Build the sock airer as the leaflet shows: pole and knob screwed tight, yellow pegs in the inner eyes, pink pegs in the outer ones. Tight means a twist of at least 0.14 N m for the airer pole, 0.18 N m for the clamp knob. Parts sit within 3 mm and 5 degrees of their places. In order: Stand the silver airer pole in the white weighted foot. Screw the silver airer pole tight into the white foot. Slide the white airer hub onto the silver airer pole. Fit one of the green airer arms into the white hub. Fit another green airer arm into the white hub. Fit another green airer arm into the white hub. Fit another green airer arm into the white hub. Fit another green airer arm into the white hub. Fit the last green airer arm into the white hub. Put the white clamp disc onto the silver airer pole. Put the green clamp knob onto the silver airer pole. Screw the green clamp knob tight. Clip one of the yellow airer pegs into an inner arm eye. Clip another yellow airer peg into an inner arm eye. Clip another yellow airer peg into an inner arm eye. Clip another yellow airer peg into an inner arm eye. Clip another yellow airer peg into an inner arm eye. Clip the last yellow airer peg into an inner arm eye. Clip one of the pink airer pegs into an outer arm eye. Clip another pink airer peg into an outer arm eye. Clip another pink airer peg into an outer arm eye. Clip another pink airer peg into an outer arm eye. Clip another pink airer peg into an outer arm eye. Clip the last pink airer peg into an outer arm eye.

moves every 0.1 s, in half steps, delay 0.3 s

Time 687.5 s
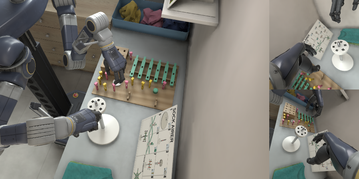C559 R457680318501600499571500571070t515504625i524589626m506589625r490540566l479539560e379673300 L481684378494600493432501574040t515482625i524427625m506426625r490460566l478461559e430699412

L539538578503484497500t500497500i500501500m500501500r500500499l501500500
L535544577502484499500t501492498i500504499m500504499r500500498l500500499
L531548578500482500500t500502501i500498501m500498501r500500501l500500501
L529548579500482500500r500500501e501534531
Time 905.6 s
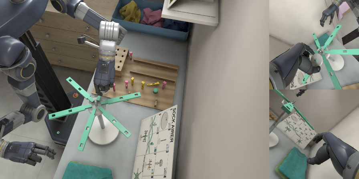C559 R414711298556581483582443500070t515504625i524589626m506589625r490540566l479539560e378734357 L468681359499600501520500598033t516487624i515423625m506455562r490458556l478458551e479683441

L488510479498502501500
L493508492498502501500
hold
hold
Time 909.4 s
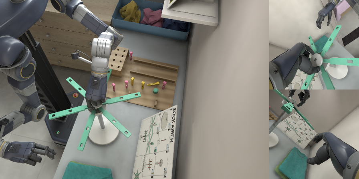C559 R414711298556581483582443500070t515504625i524589626m506589625r490540566l479539560e378734358 L462691350502600498525502597033t514487624i515423625m506455562r490458556l478458551e475687437

hold
L496504501
L496506501
hold
L499504502
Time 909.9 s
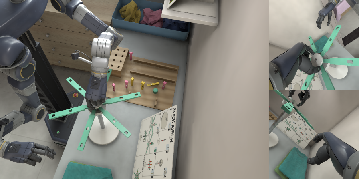C559 R414711298556581483582443500070t515504625i524589626m506589625r490540566l479539560e378734358 L462691350502600498525502597033t515487624i515423625m506455562r490458556l478458551e475687436

L499506502
L499506502
L499508502
L499508502
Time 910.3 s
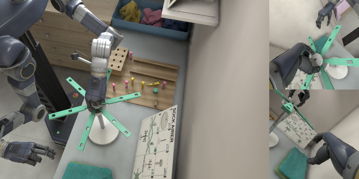C559 R414711298556581483582443500070t515504625i524589626m506589625r490540566l479539560e378734358 L462692350502600498525502597033t515487624i515423625m506455562r490458556l478458551e475687437

L499508502
L499508502
L499508502
L499506502
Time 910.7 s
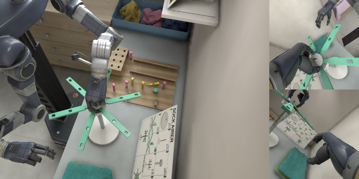C559 R414711298556581483582443500070t515504625i524589626m506589625r490540566l479539560e378734358 L462693350502600498525502597033t515487624i515423625m506455562r490458556l478458551e474688437

L499506502
hold
L499500502
hold
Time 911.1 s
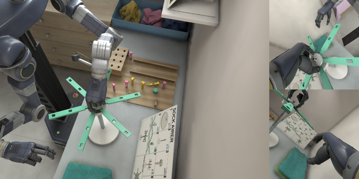C559 R414711298556581483582443500070t515504625i524589626m506589625r490540566l479539560e378734358 L462694350502600498525502597033t515487624i515423625m506455562r490458556l478458551e474689437

hold
R499500502
hold
hold
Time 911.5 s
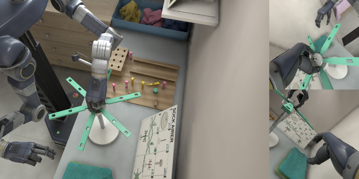C559 R414711298556581483582443500070t515504625i524589626m506589625r490540566l479539560e378734358 L462694350502600498525502597033t515487624i515423625m506455562r490458556l478458551e474689437

Lt502489499i501510499
Lt500495500i500505500
Lt500501500i500499500
Lt500502500i500499500
Lt500503500i500497500
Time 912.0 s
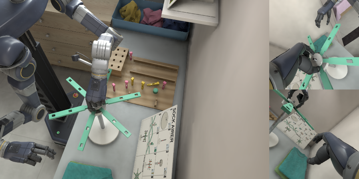C559 R414711298556581483582443500070t515504625i524589626m506589625r490540566l479539560e378734358 L462694350502600498525502597033t515487624i515423625m506455562r490458556l478458551e474689437

Lt500504500i500496500
Lt500507500i500491500m500501504r500502502l500501501
Lt500505500m500502507r500502506l500500503
Lm500501509r500500505l500501504
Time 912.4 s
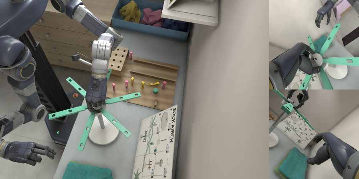C559 R414711298556581483582443500070t515504625i524589626m506589625r490540566l479539560e378734358 L462694350502600498525502597037t515489624i515421626m506455562r490458556l478458551e474689437

Lr500500503l501502506
Lm500500504r500500502
Lt500499500m500500503r500500502
Lr500500502l500500502
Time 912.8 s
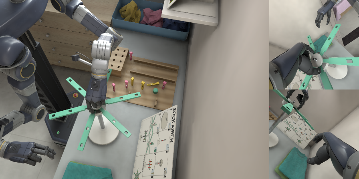C559 R414711298556581483582443500070t515504625i524589626m506589625r490540566l479539560e378734358 L462694350502600498525502597046t515495624i515412626m506457569r490459561l478459554e474689437

Lr500500502
Lr500500502
Lr500500502
L499494504
L503480510r500501501
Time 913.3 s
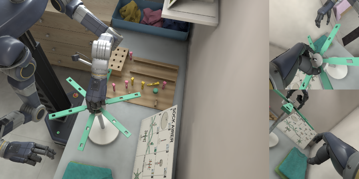C559 R414711298556581483582443500070t515504625i524589626m506589625r490540566l479539560e378734358 L462694350502600498525502597046t515495624i515412626m506457574r490459564l479461559e474689437

L511464522
L520452534500498500500
L532458553501498498500
L542472571501498498500
L548486580501498498500
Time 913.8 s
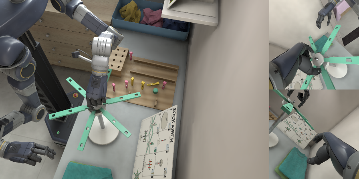C559 R414711298556581483582443500070t515504625i524589626m506589625r490540566l479539560e378734358 L463689352502600498525502597046t515495624i515412626m506457574r490460566l479461559e475687437

L549496582501498498500
L547506582501498498500
L547514584501498498500e513522565
L545522585501498498500
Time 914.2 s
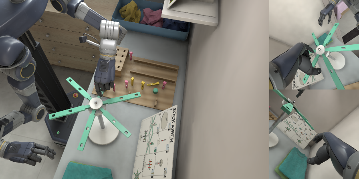C559 R414711298556581483582443500070t515504625i524589626m506589625r490540566l479539560e378734358 L472682366504600498523501597046t515495624i515412626m506457574r490460566l479461559e480686445

L541528584501500496500e509522581
L539532582e504520586
L541536582499500496500
L541542578
